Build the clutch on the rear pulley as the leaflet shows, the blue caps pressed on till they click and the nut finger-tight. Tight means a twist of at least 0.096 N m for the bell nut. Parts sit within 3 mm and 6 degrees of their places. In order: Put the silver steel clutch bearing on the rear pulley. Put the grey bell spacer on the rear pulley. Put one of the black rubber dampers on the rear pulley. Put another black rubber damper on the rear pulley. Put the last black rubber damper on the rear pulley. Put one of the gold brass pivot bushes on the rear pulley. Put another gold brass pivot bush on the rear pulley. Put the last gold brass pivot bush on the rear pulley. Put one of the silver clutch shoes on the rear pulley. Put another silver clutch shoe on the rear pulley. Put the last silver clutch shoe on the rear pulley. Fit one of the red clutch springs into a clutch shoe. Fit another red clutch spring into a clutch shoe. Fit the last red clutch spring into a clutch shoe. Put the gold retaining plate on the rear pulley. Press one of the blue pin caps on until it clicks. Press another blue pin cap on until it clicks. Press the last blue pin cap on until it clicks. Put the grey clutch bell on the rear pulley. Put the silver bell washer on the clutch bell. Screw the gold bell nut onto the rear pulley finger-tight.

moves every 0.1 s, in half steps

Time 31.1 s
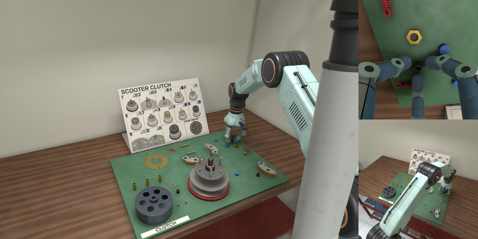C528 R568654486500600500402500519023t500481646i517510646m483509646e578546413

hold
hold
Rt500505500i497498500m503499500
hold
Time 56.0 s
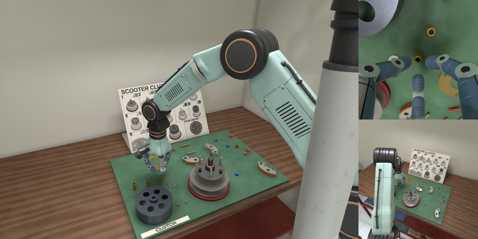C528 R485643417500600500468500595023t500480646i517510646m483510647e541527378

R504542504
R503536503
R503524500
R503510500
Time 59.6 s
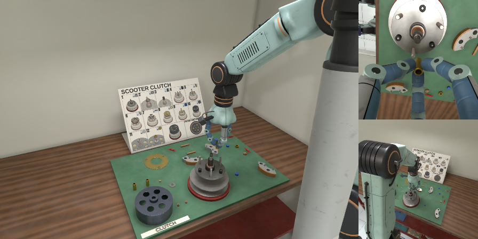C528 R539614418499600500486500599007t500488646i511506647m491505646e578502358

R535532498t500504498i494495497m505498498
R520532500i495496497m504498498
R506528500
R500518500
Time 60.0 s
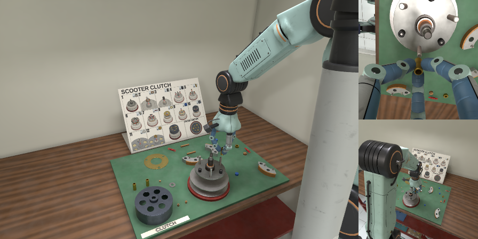C528 R543620418500600499486500599008t500488646i511506647m491505646e578502361

hold
hold
R497504500
R494510500
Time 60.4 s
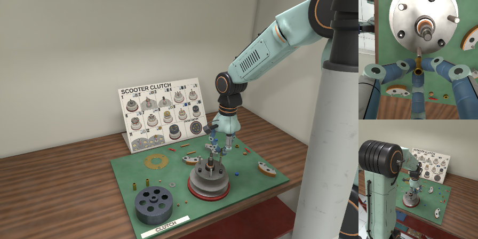C528 R542621418500600500486500599008t500488646i511506647m491505646e577503361

R496512499
R499512499
R500518500
R499526501
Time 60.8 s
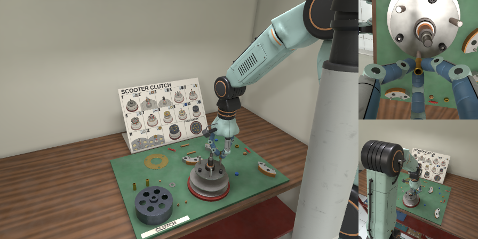C528 R542625418500600500486500599008t500488646i511507647m491505646e576503363

R497532500
R497532497
R497524497
R499516499t500503499i496496498m504498498
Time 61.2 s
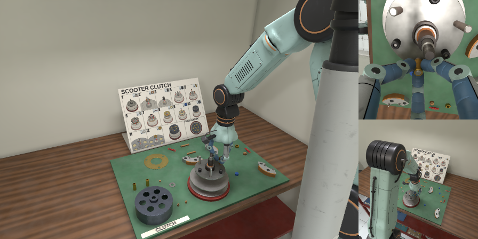C528 R542631418500600500486500599008t500488646i510507646m490506647e574505367

Rt500501499i499499499m502499499
Rt500499500i501500500m499500500
Rt500497500i503502500m497501500
Rt500495500i504502500m497502500
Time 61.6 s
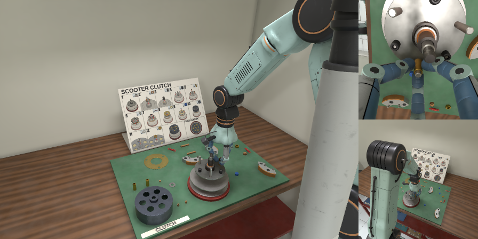C528 R542631418500600500486500599012t500486646i512508646m488506647e573506367

Rt500497500
hold
Rm498502500
Rt500499500i501500500
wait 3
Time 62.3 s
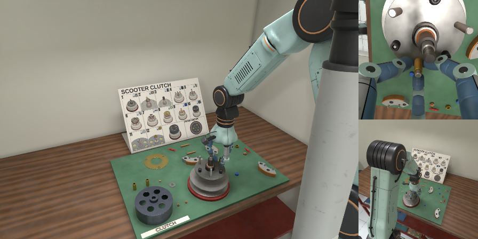C528 R542631418500600500486500599019t500482646i515509646m485509647e573506367

R501478501
R500452503
R493430501
R477418497t500498500i502501500m498501499
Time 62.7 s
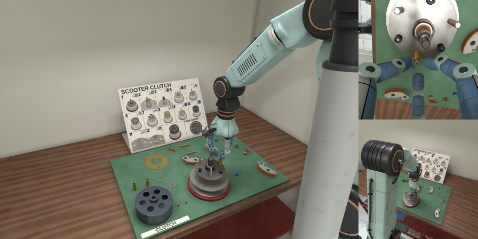C528 R541624418500600500486500599019t500482646i515509646m485509647e576503362

R449432495
R421456492m498501500
R401486489
R392508486500502500500
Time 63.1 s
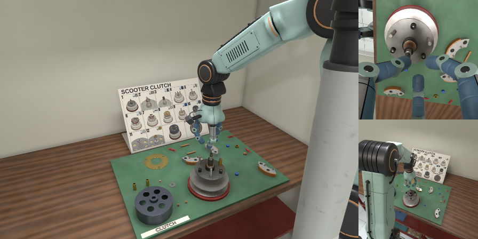C528 R526611416500600500486500599023t500480646i517510646m483510646e573503360

R395520484
R402526482
R400532482
R398534484
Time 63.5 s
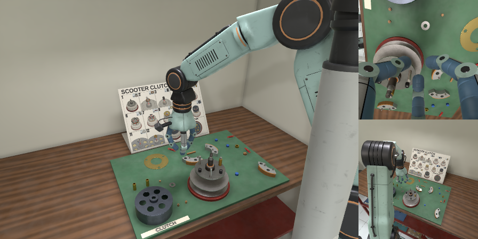C528 R503617412501600500487500599024t500480646i517510646m483510647e560509366

R400536485
R401536484
R405538482500502503500
R409540483
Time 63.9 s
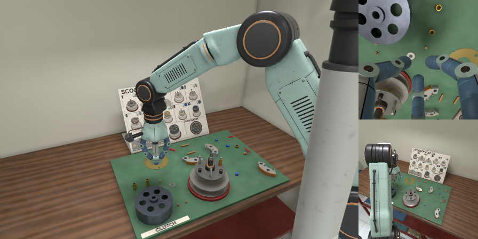C528 R481624409501600500488500599024t500480646i517510646m483510647e545519369

R418546486
R426552489
R449554495
R469552497
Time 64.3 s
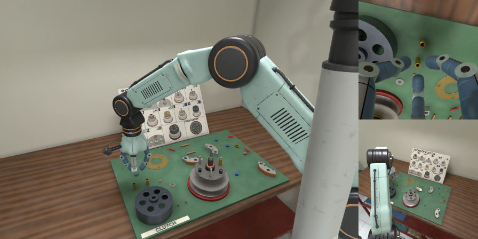C528 R465635406501600500488500599024t500480646i517510646m483510647e533530371

R486542500
R493532501
R499518501
hold
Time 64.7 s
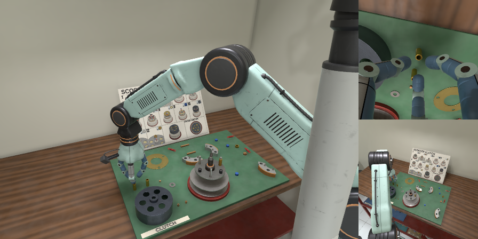C528 R463642406500600500488500599024t500480646i517510646m483510647e530535373

hold
R500520500
R499538499
R500542500
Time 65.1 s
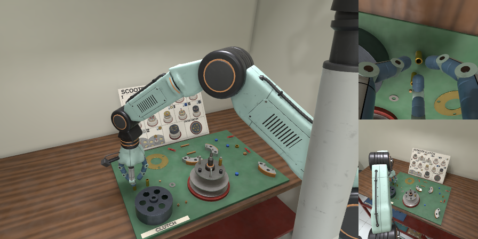C528 R463645406500600500488500599024t500480646i517510646m483510647e528537373

R501538501
R501524501
R500512500
hold
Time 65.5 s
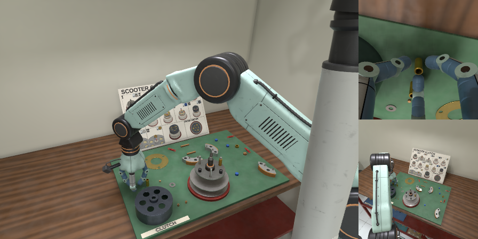C528 R463652406500600500488500599024t500480646i517510646m483510647e527539374

hold
Rt500504501i496498500m504497500
hold
Rt500504500i496498500m505497500
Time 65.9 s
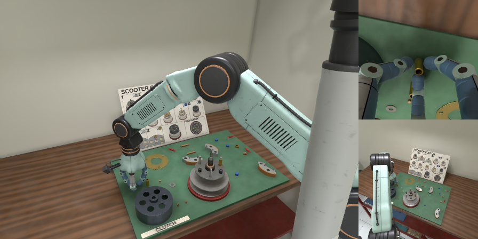C528 R463652406500600500488500599017t500484647i514509647m485508647e527539374

Rt500506500i496497500m505497500
Rt500506500i496497500m505497500
Rt500505500i496497500m505497500
Rt500501500i499500500m503498500
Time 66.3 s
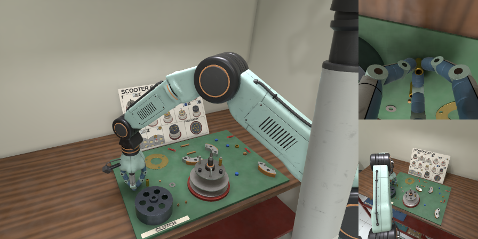C528 R463652406500600500488500599009t500488647i512507647m489506648e527539374

Rt500504498i495497497m505497497
Rt500506496i492495495m508496495
Rt500506497i493496496m506497496
hold
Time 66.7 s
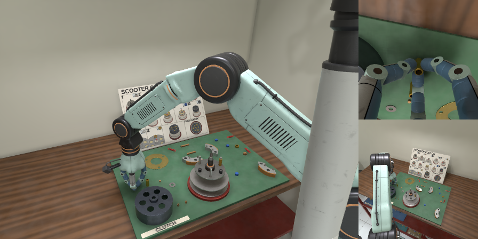C528 R463652406500600500488500599007t500489647i511506647m490505647e527539374

hold
R501492501
R501482501
R504464501m507496496
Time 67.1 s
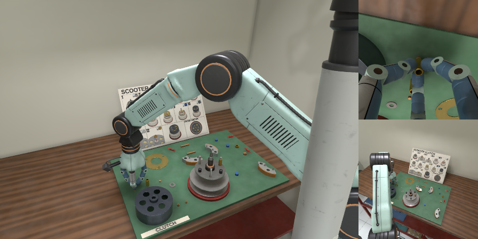C528 R464649407500600500488500599007t500489647i511507647m490506647e527538374

R513448501i494495496
R535434507
R561430512
R582434519
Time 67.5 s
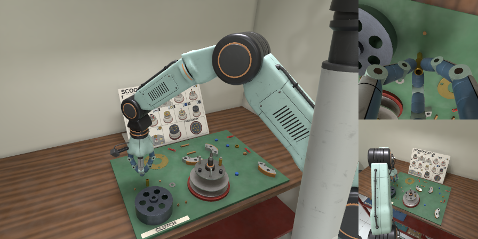C528 R473635409499600500488500599007t500489647i511506646m490505646e536528372

R595446521
R599458522
R601466524500498497500
R602468522
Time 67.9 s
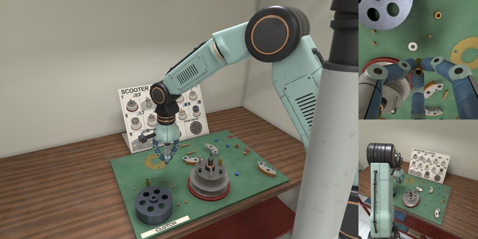C528 R495626414499600500487500599007t500489647i511506646m490505646e551516370

R602466519
R602466519
R596470519
R578478518
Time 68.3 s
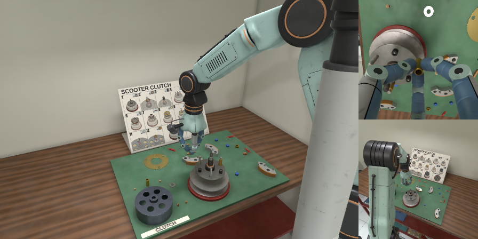C528 R517619418499600500487500599007t500489647i511506646m490505646e565508366

R557490514499498499500
R533506510
R516518507
hold
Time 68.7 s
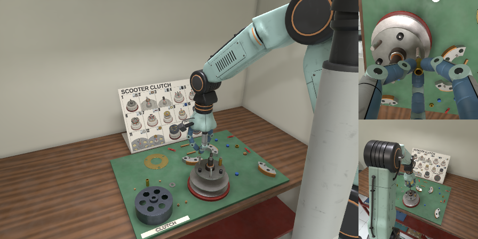C528 R523620420500600500486500599007t500489647i511506646m490505646e569506366

R500504500
R500500500501500499500
hold
R500500500
hold
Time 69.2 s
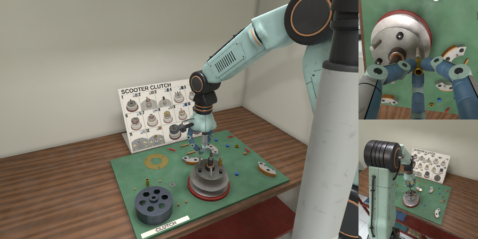C528 R523620420500600500486500599007t500489647i511506646m490505646e569506366

R500504497
R499510496497500500500
R499512499
R500514500
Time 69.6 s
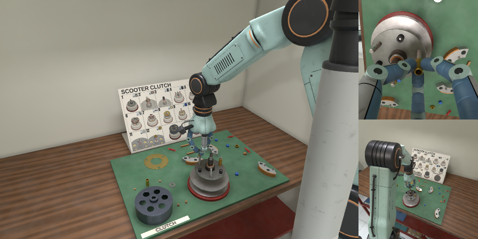C528 R523622419501600499486501599007t500489647i511506646m490505646e568507367

R500520500
R499526499
R499532499t500506497i493497497
R500534497
